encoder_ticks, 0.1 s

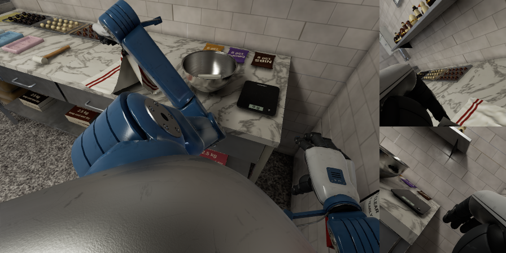R joints 30 14 -62 126 9 -56 26, 524 245 58, 33 46 -82, 47 67 57, 136, tips 21 -15 175, 30 149 177, 6 149 178, -18 150 173, -40 147 146. L joints 37 25 81 136 -27 -95 -19, 133 873 228, 4 41 -91, 19 -90 -40, 0, tips 21 -58 175, 23 -77 177, 10 -64 89, -14 -61 79, -31 -59 72. Torso joints 380. Camera 85 77 592, 26 62 -74, 92 -38 0
2387,2210,1346,3479,2153,1410,2346,136,21,-15,175,30,149,177,6,149,178,-18,150,173,-40,147,146,2466,2335,2972,3595,1744,969,1831,0,21,-58,175,23,-77,177,10,-64,89,-14,-61,79,-31,-59,72,380

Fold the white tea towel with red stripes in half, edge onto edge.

2387,2210,1346,3479,2153,1410,2346,136,21,-15,175,30,148,177,6,149,178,-18,150,173,-40,147,146,2466,2355,2950,3544,1642,1034,1899,0,23,-70,172,25,-65,172,9,-64,89,-14,-62,79,-31,-59,73,380
